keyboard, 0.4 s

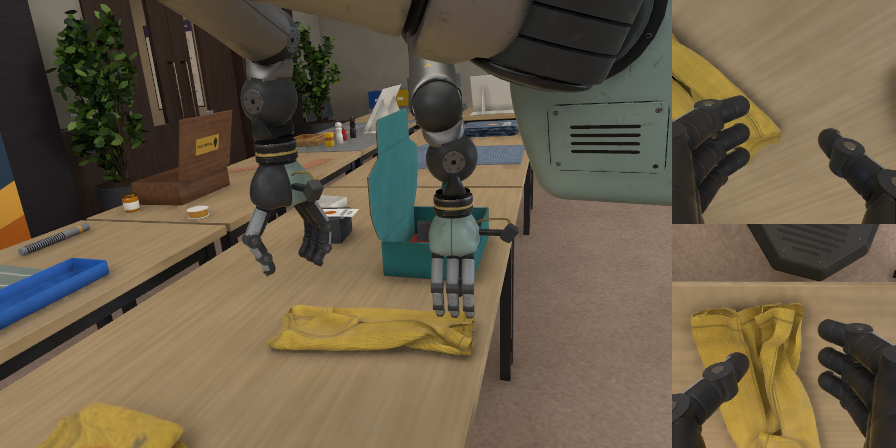R 163 380 760, 1 100 0, -30 0 -95, 53, tips 0 -37 145, 23 34 147, 0 34 147, -23 35 146. L -94 265 710, 0 100 1, -84 0 -55, 53, tips 0 36 145, 23 -34 146, 0 -34 146, -23 -35 146. Base. Camera 480, -3 30 96, 100 9 0

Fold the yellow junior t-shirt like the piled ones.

R> a1 f10 s1 q1
